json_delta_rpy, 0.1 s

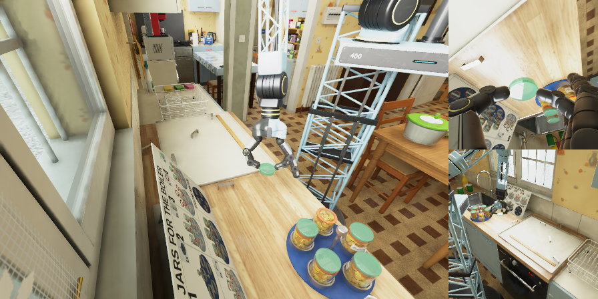R 549 -243 132, 28 16 -95, -23 97 10, 48, tips 0 -37 160, 30 95 176, 0 35 162, -30 95 176. Camera 1113 -154 589, -75 -34 -57, -43 90 2

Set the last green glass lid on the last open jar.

{"arm": {"position": {"x": 9.9, "y": 25.7, "z": 0.3}, "rotation": {"roll": 0.5, "pitch": 0.0, "yaw": 3.3}, "grip": 0.22}}
